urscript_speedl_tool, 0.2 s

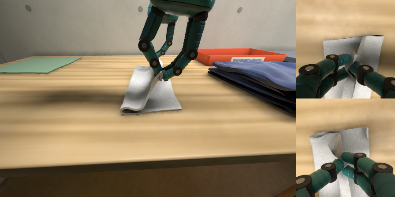R 30 70 410, -13 99 5, 99 12 1, 0, tips 0 -10 146, 12 2 147, -12 2 147. L 34 67 210, -12 99 3, -99 -12 0, 0, tips 0 13 144, 12 0 146, -12 -1 145. Base. Head 0 32. Camera 152, 0 53 85, 100 0 0

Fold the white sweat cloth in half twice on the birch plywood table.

speedl(in_tool([0.002, -0.097, -0.067, 0.11, 0.00, 0.00]), a=5) # right
rq_move(255) # right
set_thumb([0.000, 0.000, 0.000]) # right
set_index([0.000, 0.000, 0.000]) # right
set_middle([0.000, 0.000, 0.000]) # right
speedl(in_tool([-0.001, 0.090, -0.068, -0.10, -0.01, 0.01]), a=5) # left
rq_move(255) # left
set_thumb([0.000, 0.000, 0.000]) # left
set_index([0.000, 0.000, 0.000]) # left
set_middle([0.000, 0.000, 0.000]) # left
set_base([0.000, 0.000, 0.00])
set_head([0.00, 0.00])
